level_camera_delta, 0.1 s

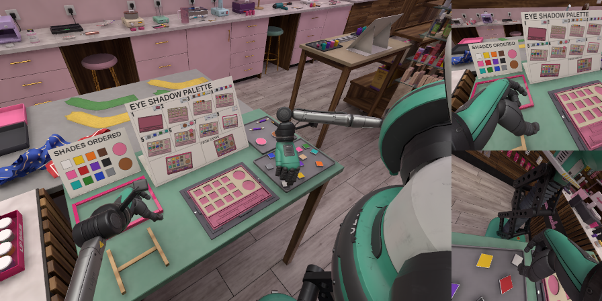R 231 613 562, 0 100 0, 12 0 -99, 16, tips 15 25 124, 15 69 125, 6 44 74, -10 40 66, -22 39 60. L -189 551 391, 46 82 34, 60 0 -80, 45, tips 15 -6 124, 15 -87 126, 6 -44 74, -10 -40 66, -22 -39 59. Base. Camera 658, 2 66 75, 100 -3 0

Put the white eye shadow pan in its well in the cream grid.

R499508500500500500499t500500500i500500500m500500500r500500499l501500499 L500500500t500500500i500500500m500500500r500500500l500500500
